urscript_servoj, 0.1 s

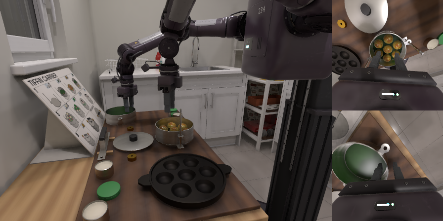R joints 94 23 -126 52 -64 24 -31, 626 -268 829, -1 0 -100, -43 -90 0, 30. L joints 108 11 -110 102 -70 13 -19, 419 -6 915, 0 0 -100, -33 -95 0, 40. Torso joints 705. Base. Camera 428 645 1115, 1 -95 -31, -100 0 -2
servoj([1.6464, 0.3949, -2.2014, 0.9014, -1.1181, 0.4195, -0.5475]) # right
rq_move(185) # right
servoj([1.8763, 0.1902, -1.9259, 1.7780, -1.2193, 0.2329, -0.3279]) # left
rq_move(163) # left
set_torso([0.705])
set_base([0.000, 0.000, 0.0000])

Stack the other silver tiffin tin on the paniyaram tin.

rq_move(255) # right
